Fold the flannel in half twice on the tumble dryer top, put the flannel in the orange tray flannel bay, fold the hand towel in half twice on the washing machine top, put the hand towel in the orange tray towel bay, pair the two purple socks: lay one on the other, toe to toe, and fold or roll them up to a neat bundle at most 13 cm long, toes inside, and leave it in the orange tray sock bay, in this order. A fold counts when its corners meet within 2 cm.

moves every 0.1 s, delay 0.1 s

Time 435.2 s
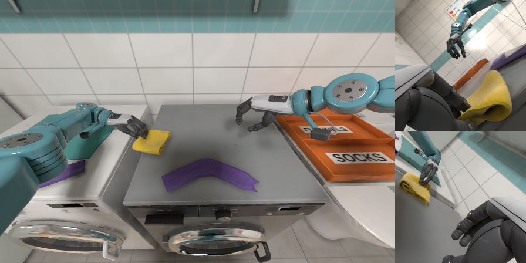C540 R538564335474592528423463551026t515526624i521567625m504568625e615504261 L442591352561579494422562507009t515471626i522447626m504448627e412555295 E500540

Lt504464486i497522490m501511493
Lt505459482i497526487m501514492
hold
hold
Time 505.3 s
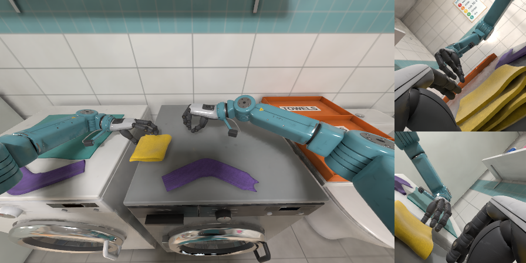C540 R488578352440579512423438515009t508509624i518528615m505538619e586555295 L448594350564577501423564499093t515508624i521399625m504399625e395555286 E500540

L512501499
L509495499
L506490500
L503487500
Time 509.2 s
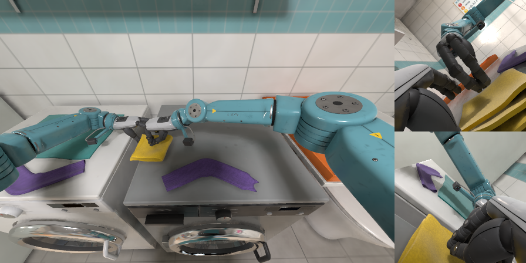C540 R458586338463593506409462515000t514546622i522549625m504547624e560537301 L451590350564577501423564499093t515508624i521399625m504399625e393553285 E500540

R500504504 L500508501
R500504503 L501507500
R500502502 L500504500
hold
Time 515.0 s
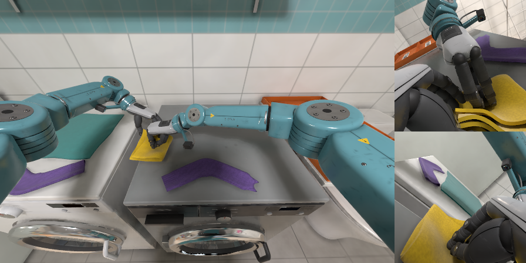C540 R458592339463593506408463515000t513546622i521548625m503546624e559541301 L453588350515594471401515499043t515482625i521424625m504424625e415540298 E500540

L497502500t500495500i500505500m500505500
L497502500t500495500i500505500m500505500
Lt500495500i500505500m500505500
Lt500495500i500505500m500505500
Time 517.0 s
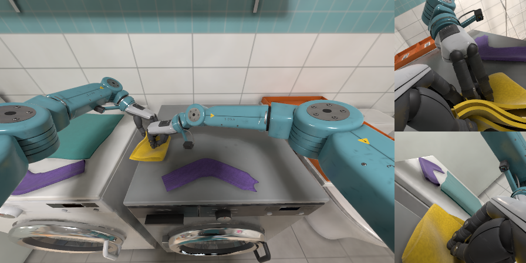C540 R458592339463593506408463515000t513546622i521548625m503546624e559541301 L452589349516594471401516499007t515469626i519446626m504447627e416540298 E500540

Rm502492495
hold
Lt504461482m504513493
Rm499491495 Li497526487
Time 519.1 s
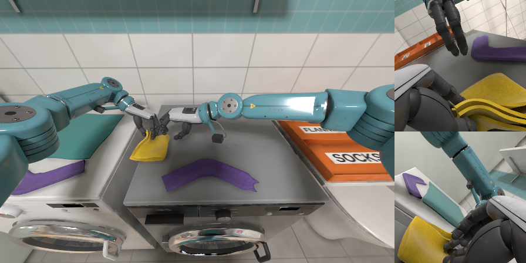C540 R479574336451586512416450520026t515526624i521567626m504567625e586532296 L452589349516594471401516499006t515468625i521446626m502448626e415540298 E500540

R530495499501502504500
R530495501501503504500
R531496503500503503500e527515486
R531497504500502503500
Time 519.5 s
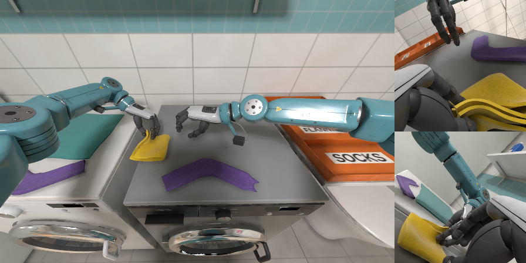C540 R492571337447584515420445523026t515526624i521567626m504567625e599536290 L452589349516594471401516499006t515468625i521446626m502448626e416540298 E500540

R529498504500501503500
R525498504501501503500
R519498503501501502500
R513500502500501501500
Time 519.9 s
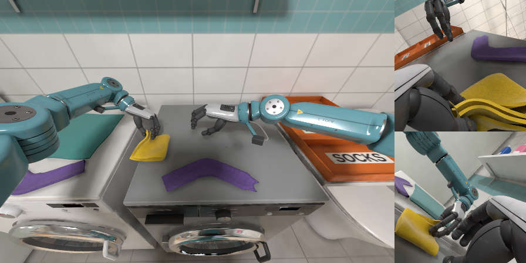C540 R503570338444581517422442524026t515526624i521567626m504567625e606542284 L452589349516594471401516499006t515468625i521446626m502448626e415540298 E500540

R507500501
hold
hold
L501497500501500499500
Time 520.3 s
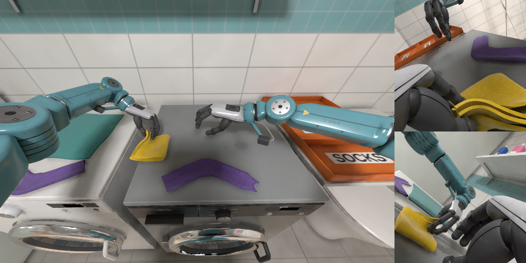C540 R505570338444581517423441524026t515526624i521567626m504567625e608543283 L452589349516594471401516499006t515468625i521446626m502448626e416540298 E500540

L502492500502500499500
L503487499502500498500
L506482497503500497500
L508479496503500497500
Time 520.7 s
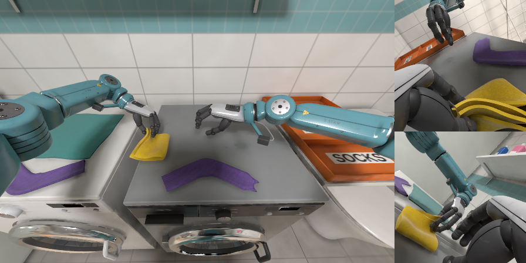C540 R505570338444581517423441524026t515526624i521567626m504567625e608543283 L454584349518595474402519500006t515468625i521446626m502448626e411537296 E500540

R500500500 L510477495504499497500
L512477493504499496500
L511478492504500496500i497527487
L511479492504500495500
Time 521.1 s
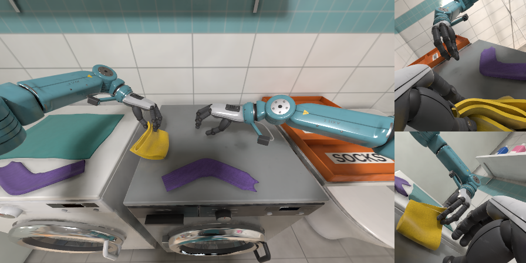C540 R505570338444581517423441524026t515526624i521567626m504567625e608543283 L459574346523595479403523501005t516467625i521446627m502448626e405531293 E500540

L513479491504499494500
L514480490504499493500e486490490
L514481488504499493500
L515482488504499494500
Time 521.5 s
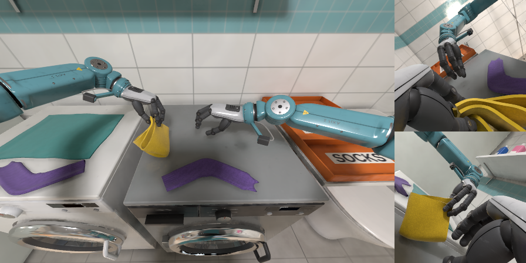C540 R505570338444581517423441524026t515526624i521567626m504567625e608543283 L465566343531594485405532501005t516467625i522446627m502448626e399527289 E500540

L516483488504499494500
L514485489504499495500
L511488490503500496500m503514492
L509491491502500496500
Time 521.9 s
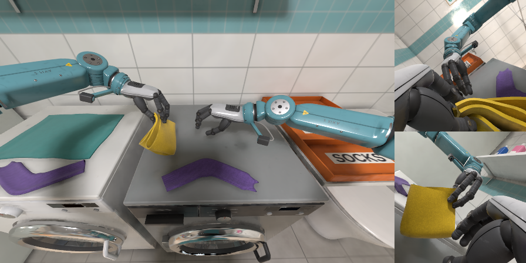C540 R505570338444581517423441524026t515526624i521567626m504567625e608543283 L471560338538592491408538502005t516467625i522446627m503448627e395526285 E500540

L506494494501500497500
L503496497
hold
hold
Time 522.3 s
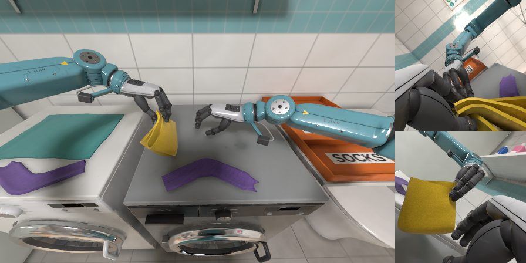C540 R505570338444581517423441524026t515526624i521567626m504567625e608543283 L473558336540591492409540502005t517467625i522446627m509448626e394525284 E500540

hold
hold
hold
hold
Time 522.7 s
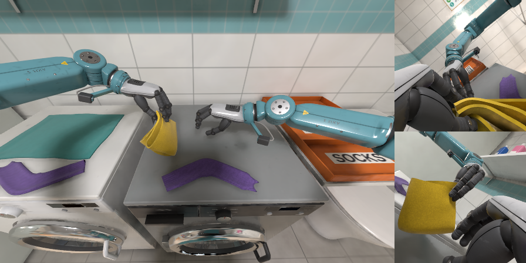C540 R505570338444581517423441524026t515526624i521567626m504567625e608543283 L473558336540591492409540502005t517467625i522446627m509448626e394525284 E500540

hold
hold
hold
L499502500501500497500
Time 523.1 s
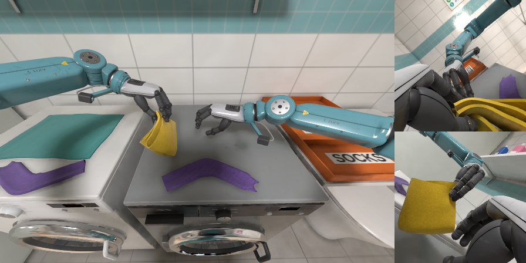C540 R505570338444581517423441524026t515526624i521567626m504567625e608543283 L473558336540591492409540502005t517467625i522446627m509448626e394525284 E500540

L497504501502500493500
L494507502503500488500
L490511504503500484500
L487515505502500482500
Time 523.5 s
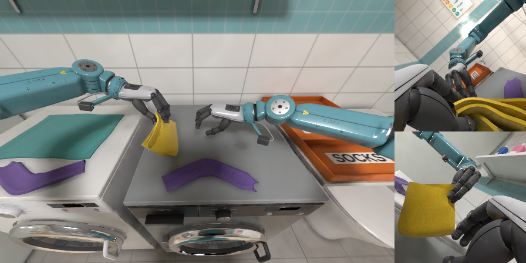C540 R505570338444581517423441524026t515526624i521567626m504567625e608543283 L471560337554584495416554504005t517467625i522445627m509448626e390533283 E500540

L485517506502499482500
L483518507501499484500
L482518508500500486500m496514492
L482518507499500487500
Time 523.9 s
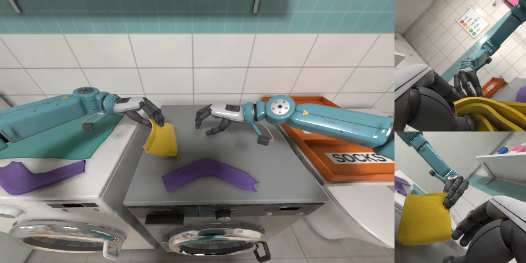C540 R505570338444581517423441524026t515526624i521567626m504567625e608543283 L464567340572569497431572504005t517466625i522445627m509447627e388545281 E500540

L483518506499500489500
L487514505500500492500
L492509504500500494500
L496504502
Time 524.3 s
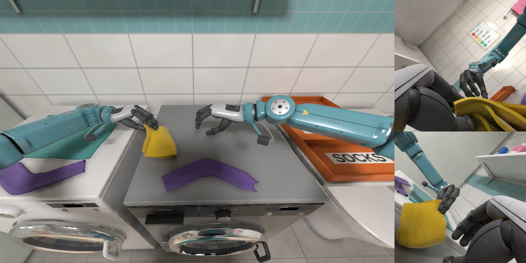C540 R505570338444581517423441524026t515526624i521567626m504567625e608543283 L459573342580559497441581504005t517466625i522445627m509447627e389552282 E500540

hold
hold
hold
hold
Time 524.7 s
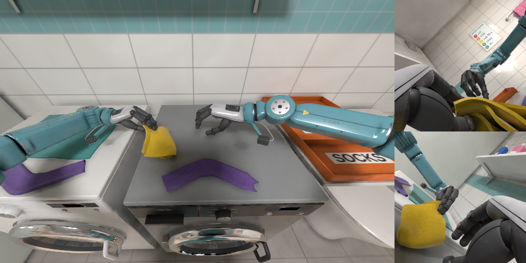C540 R505570338444581517423441524026t515526624i521567626m504567625e608543283 L459573343581559496441581504005t517466625i522445627m509447627e389553282 E500540

hold
L500501503
L500502506
L501504509500499499500
L500505511500498499500
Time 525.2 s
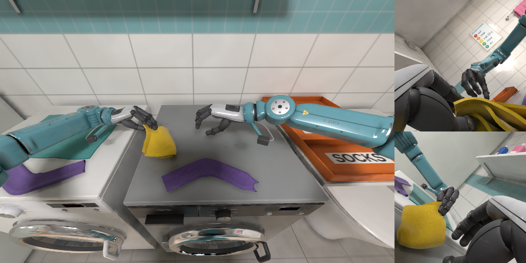C540 R505570338444581517423441524026t515526624i521567626m504567625e608543283 L459574344581559497441581504005t517466625i522445627m509447627e391553284 E500540

L500507514499497498500
L500509515499497498500
L498511513500497498500
L495513509500497498500
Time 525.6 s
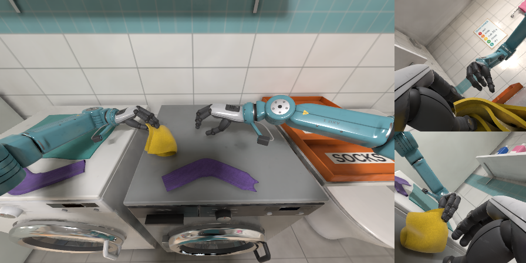C540 R505570338444581517423441524026t515526624i521567626m504567625e608543283 L459577350582557499443582501005t517466625i522445627m509447627e397556287 E500540

L491513505500497498500
L487512502
L485510501500499499500
L484508501
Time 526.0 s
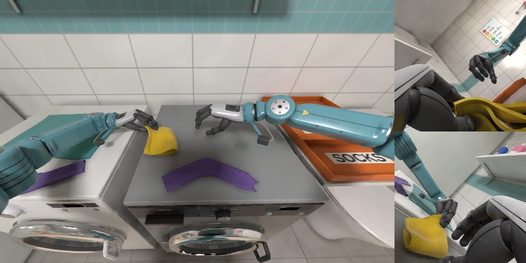C540 R505570338444581517423441524026t515526624i521567626m504567625e608543283 L454582352583555502445583499005t517466625i522445627m509447627e398559287 E500540

L485507499
L487505497
L490503497
L493502498
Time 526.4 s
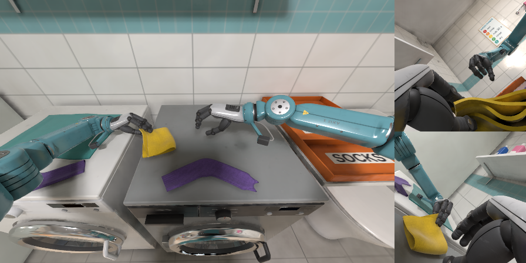C540 R505570338444581517423441524026t515526624i521567626m504567625e608543283 L448584352584555502445584498005t517466625i522445627m509447627e399560287 E500540

L496501499
hold
hold
hold
